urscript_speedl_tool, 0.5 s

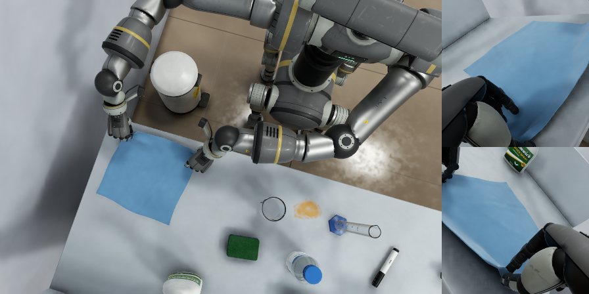R -284 1005 217, 0 100 -4, 4 -4 -100, 0, tips 13 31 104, 14 43 105, 5 38 55, -9 35 49, -18 35 45. L -86 1046 149, -20 95 22, 64 -4 76, 25, tips 13 -13 104, 13 -65 105, 5 -37 62, -8 -34 56, -18 -33 49. Camera 1059, 0 99 17, 100 0 0

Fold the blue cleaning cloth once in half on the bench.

speedl(in_tool([0.023, -0.002, 0.001, 0.00, 0.00, 0.00]), a=5) # right
rq_move(255) # right
set_thumb([0.000, 0.000, 0.000]) # right
set_index([0.000, 0.000, 0.000]) # right
set_middle([0.000, 0.000, 0.000]) # right
set_ring([0.000, 0.000, 0.000]) # right
set_little([0.000, 0.000, 0.000]) # right
speedl(in_tool([-0.011, 0.007, -0.003, 0.00, -0.11, 0.05]), a=5) # left
rq_move(173) # left
set_thumb([0.000, 0.000, 0.000]) # left
set_index([-0.001, -0.005, 0.001]) # left
set_middle([0.000, 0.000, 0.000]) # left
set_ring([0.000, 0.000, 0.000]) # left
set_little([0.000, 0.000, 0.000]) # left
